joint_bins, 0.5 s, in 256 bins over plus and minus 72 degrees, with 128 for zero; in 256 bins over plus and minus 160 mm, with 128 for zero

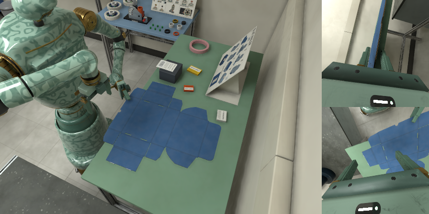R joints 126 29 -101 107 -101 104 -138, 445 -99 1055, 0 0 -100, 0 100 0, 110. L joints 9 50 -65 110 -92 -48 55, 385 138 782, 85 -52 0, 0 0 -100, 30. Torso joints 276. Base. Camera 954 -462 1726, -32 54 -78, 87 50 -1

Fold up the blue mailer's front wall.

128 128 128 128 128 128 128 255 128 128 128 128 128 128 128 0 128 128 128 128
